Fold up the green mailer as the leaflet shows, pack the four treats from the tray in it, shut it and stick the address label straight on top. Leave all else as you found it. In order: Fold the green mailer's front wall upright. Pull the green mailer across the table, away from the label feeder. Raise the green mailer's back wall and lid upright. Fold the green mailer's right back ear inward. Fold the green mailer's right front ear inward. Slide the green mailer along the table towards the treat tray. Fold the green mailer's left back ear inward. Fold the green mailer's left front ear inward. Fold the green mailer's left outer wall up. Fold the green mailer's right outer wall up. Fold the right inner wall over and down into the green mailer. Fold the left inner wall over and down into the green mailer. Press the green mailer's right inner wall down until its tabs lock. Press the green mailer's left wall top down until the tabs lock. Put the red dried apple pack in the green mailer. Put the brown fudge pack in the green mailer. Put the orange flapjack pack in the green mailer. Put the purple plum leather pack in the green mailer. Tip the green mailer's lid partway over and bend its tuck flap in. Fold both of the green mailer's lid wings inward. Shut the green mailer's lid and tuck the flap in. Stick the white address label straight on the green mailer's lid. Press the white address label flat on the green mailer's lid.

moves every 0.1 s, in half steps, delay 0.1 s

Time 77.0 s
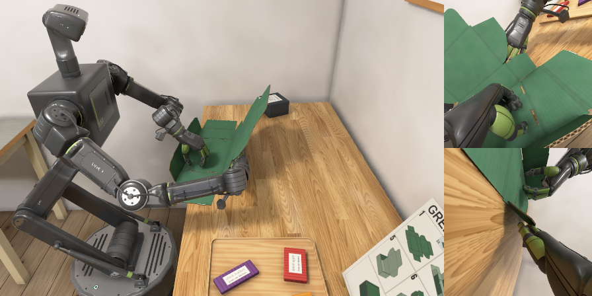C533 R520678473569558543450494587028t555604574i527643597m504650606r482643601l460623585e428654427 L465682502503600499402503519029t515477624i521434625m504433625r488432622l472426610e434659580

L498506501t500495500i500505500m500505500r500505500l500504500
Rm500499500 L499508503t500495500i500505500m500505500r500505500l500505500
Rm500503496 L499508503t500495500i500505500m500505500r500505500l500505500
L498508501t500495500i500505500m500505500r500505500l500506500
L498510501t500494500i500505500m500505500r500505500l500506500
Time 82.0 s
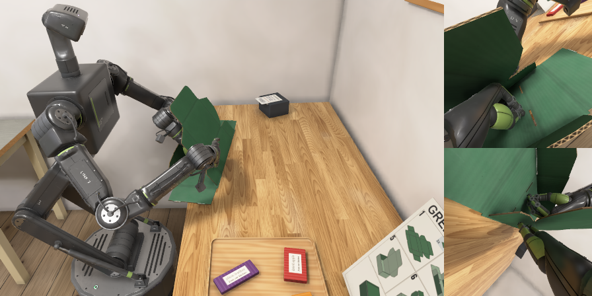C533 R503666486585536539450531581028t556604574i527643597m504650606r482645598l460623585e413662417 L465684502504600499402504520000t512450621i520454624m503451624r488449622l473447610e433660580

hold
Rt501501498i502504495
Ri502504496
Rm500499500
Ri502504495m500503496
Ri503504494m500504495
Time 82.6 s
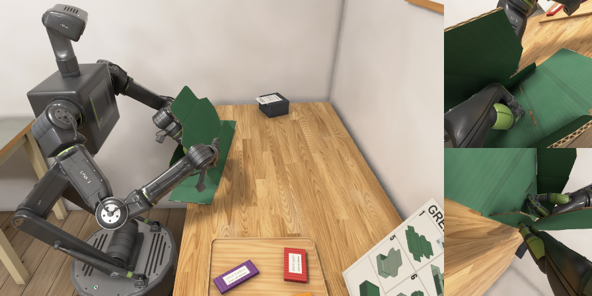C533 R503666486585536539450531581027t555604574i527643598m504650607r482645598l460623585e413662417 L465684502504600499402504520000t512450621i520454624m503451624r488449622l473447610e433660580

Ri503505493
Ri503504495
Ri503505493
hold
Ri503506491m500499500
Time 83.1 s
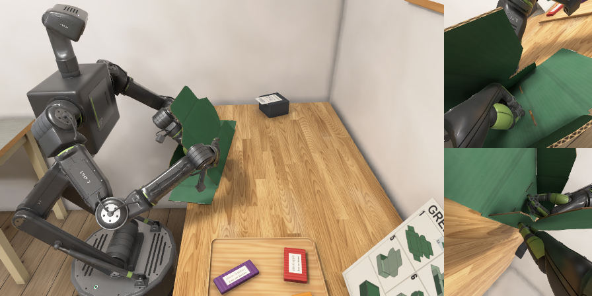C533 R503666486585536539450531581028t556604574i527643598m504650606r482645598l460623585e413662417 L465684502504600499402504520000t512450621i520454624m503451624r488449622l473447610e433660580

Ri503505492m500503496
Ri503504493
Rt502500499
Ri503506493
Ri503507491
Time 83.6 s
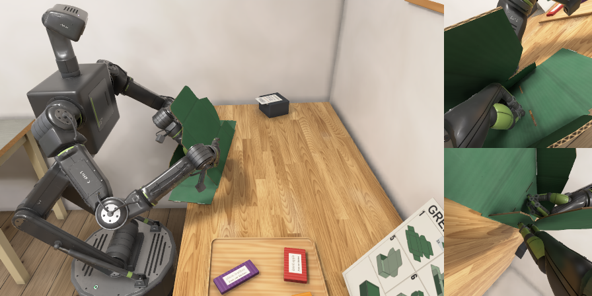C533 R503666486585536539450531581027t556604574i527643596m504650606r482645598l460623585e413662417 L465684502504600499402504520000t512450621i520454624m503451624r488449622l473447610e433660580

Ri503506492
Rt503499499i502504494
R500504500506498501500i502506493
R508506497512500499500t502500499i502506492
R518510491521502498500i502506493
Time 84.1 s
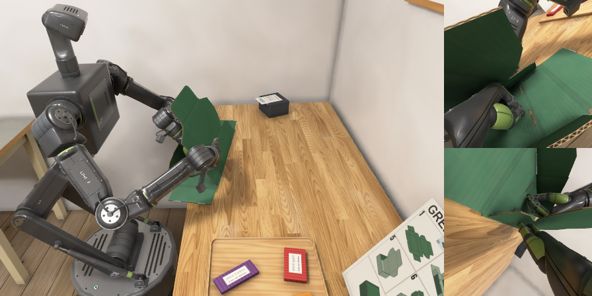C533 R503667485585535540450529582029t557604573i527645595m504650606r482645598l460623585e413662417 L465684502504600499402504520000t512450621i520454624m503451624r488449622l473447610e433660580

R525514483527504497500t498500501i502503496
R528516474521506505500i501500501
R527518465512508518500t498500501i501498503
R524516457507508524500i500497504
R521520452505508528500i499497504
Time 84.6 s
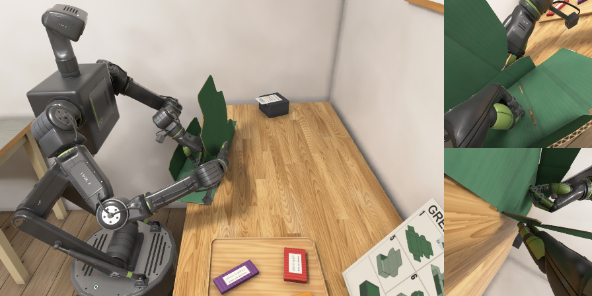C533 R510671479584535541453510588030t556604574i529647592m504650606r482645598l460623585e412665420 L465684502504600499402504520000t512450621i520454624m503451624r488449622l473447610e433660580

R514516452503510529500i498497504
R506514455501510531500
R499510460498510530500
R495506460495512528500
R489502462493512529500
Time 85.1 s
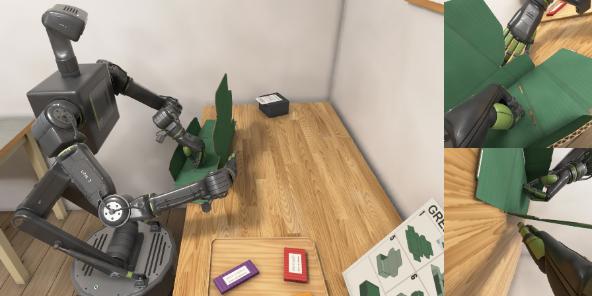C533 R512676466575556535460497592028t556604574i527644597m504650606r482645598l460623585e416660417 L465684502504600499402504520000t512450621i520454624m503451624r488449622l473447610e433660580

R486502461493512529500
R484502462493512529500
R483502463493512529500
R482500466493512529500
R481500472495510528500
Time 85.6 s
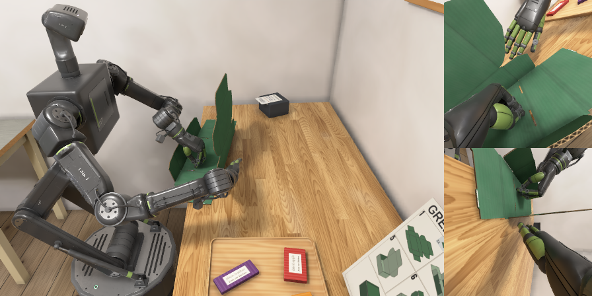C533 R508678455561576523472494596028t556604574i527644597m504650606r482645598l460623585e417654412 L465684502504600499402504520000t512450621i520454624m503451624r488449622l473447610e433660580

R481500479495510528500
R482500483493512529500
R486500490493512529500e513478494
R486502497493512529500m500499500
R487504502493512529500m500503496
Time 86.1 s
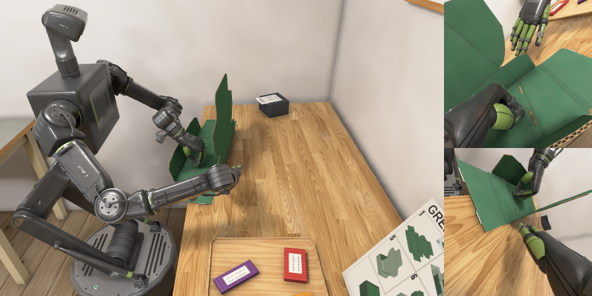C533 R503679450540591512483494598028t556604574i527644597m504650606r482645598l460623585e419649410 L465684502504600499402504519000t512450621i520454624m503451624r488449622l473447610e433660580

R487504506495510528500m500504495
R488504508496510529500
R488506508494512531500
R489506509493512529500
R489504509493510526500m500499500
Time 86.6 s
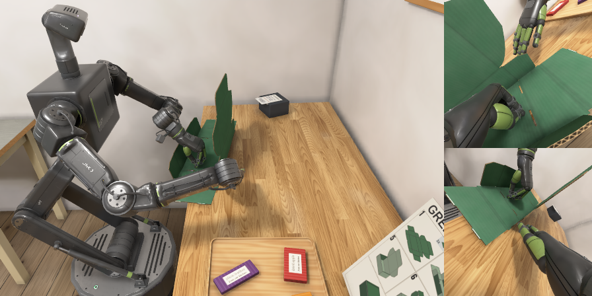C533 R499682451515599504495497600028t556604574i527644597m504650606r482645598l460623585e424646413 L465684502504600499402504520000t512450621i520454624m503451624r488449622l473447610e433661580

R489504509496508522500m500503496
R494502509497506517500
R497500507498504508500
R498498504
hold
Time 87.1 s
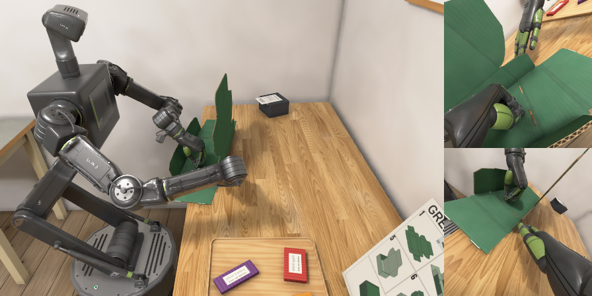C533 R497683452500600500501500600028t556604574i527644597m504650606r482645598l460623585e428644417 L465684502504600499402504520000t512450621i520454624m503451624r488449622l473447610e433661580

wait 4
R499498503
hold
hold
hold
L498500504t506479488i499512494m502506497r500499500l500499500
L498492504t505491496i500503498m501502499r500497500l499497500
L499486503t503518503i501482502m501486501r500487500l499487500
L501482504500500500500t502514503i501489502m500492501r500494500l500495500
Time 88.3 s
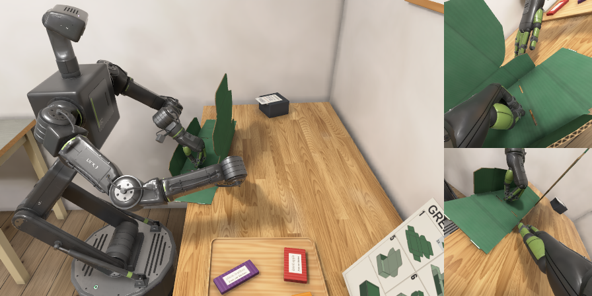C533 R497683452500600501501499600028t556604574i527644597m504650606r482645598l460623585e428644417 L465684502503600499402503519000t513450621i521453624m503450624r488448622l473446610e433660580

L507484517501500502500t502526504i500482501m499482502r500486500l500488500
L517490532t502513503i499493501m501495501r500497500l501497499
L528494549499500503500t500517501i499485500m501487500r500491500l500486499
L532496558501500504500t500504500i500495500m501497500r500497500l500495500e497482553
L533496560t500513500i500487500m500488500r500487500l500487500
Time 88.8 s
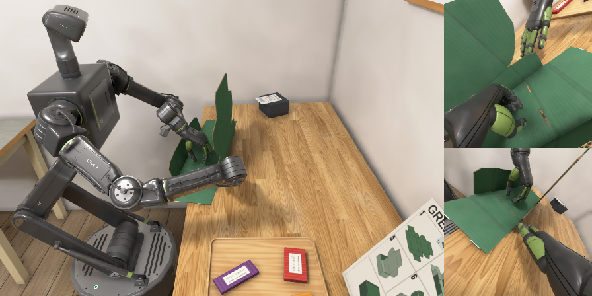C533 R497683452500600501501499600028t556604574i527644597m504650606r482645598l460623585e428644416 L469681508502600500402502519022t515471624i521435626m504435626r488435622l472433609e433659585

L533496557501498502500
L528500553
R498498501 L527502547
L520504537
L512502525
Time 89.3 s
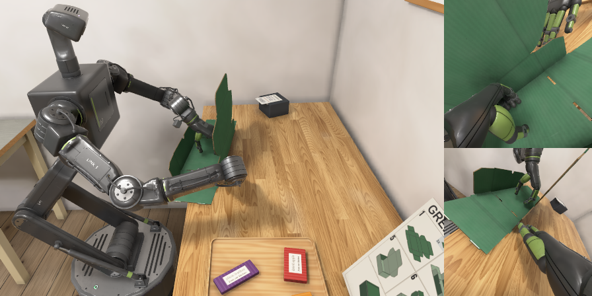C533 R497683452500600501501499600028t556604574i527644597m504650606r482645598l460623585e428644416 L478681523500600501402500519046t515484624i521422626m504423626r487422622l472420609e431655597

L504500514
hold
hold
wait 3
L499498498
hold
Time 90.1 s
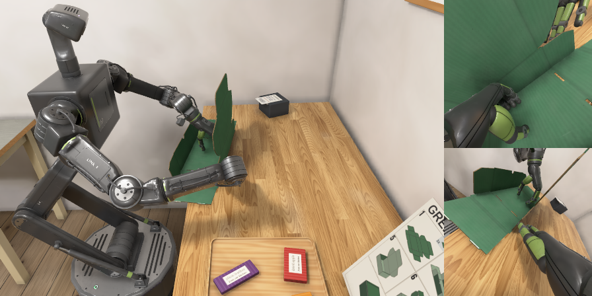C533 R497683452500600500501499600028t556604574i527644597m504650606r482645598l460623585e428644416 L479681526500600501402500519047t515484624i521422626m504423626r487422622l472420609e430654600

hold
hold
L498500501
L497504502
L497506502
L498506501
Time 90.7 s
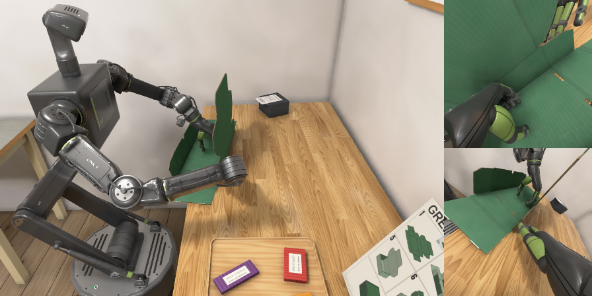C533 R497683452500600501501499600028t556604574i527644597m504650606r482645598l460623585e428644416 L479682526500600501402500519047t515484624i521422626m504423626r487422622l472420609e430655600

L498508501
L498508501
L498506501
Lm500499500
hold
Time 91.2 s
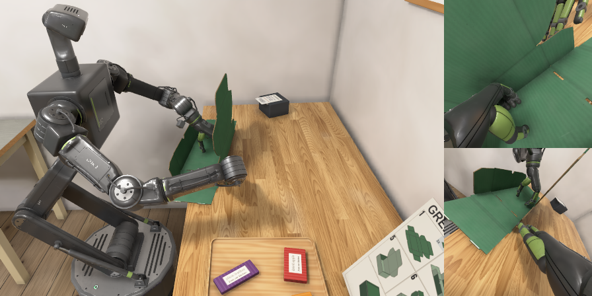C533 R497683452500600500501500600028t556604574i527644597m504650606r482645598l460623585e428644416 L479683526501600500402500519047t515484624i521423626m504423625r487422622l472420609e429656600

hold
R489498505 L497506502
R478498510 Li500499500
R468498510500504500500 Lt500499500
R461498507500508500500
R456500503500512500500
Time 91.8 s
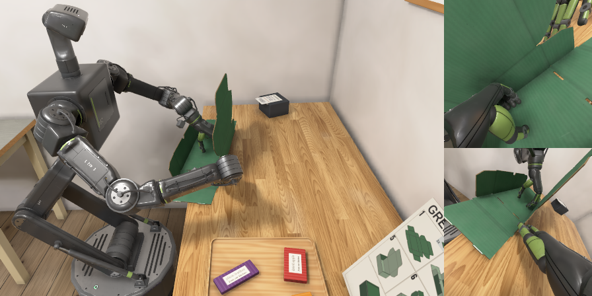C533 R493683454500600500502500600028t556604574i527644597m504650606r482645598l460623585e425646414 L479683526500600500402500519047t515485624i521423625m504422625r487422622l472420609e429656600

R455500501500516500500
R455502501500518500500i501501499
R455502504501516502500
R455502511501516502500i503500500 Lt501499501i501499500
R455500518500516500500i504499501 L498506501
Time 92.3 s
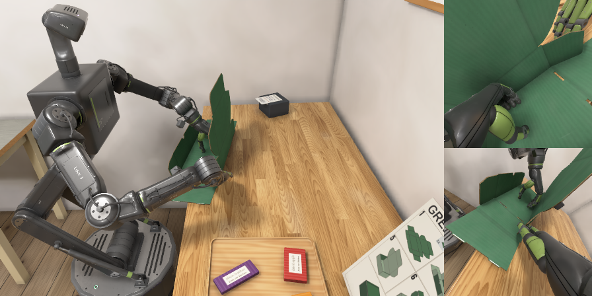C533 R482683454500600500517500599028t556604574i524644596m504650606r482645598l460623585e413650405 L479683526500600500402500519047t514485624i521423625m504422625r487422622l472420609e429656600

R455502523500514500500i505498501 Li501498500
R460500522500514500500i504499500 Lt502497500i500499500
R461500524500516500500i504501498 Li499500500
R461500528500518500500i504501499
R465500531500520500500 Lt502497499i499501500
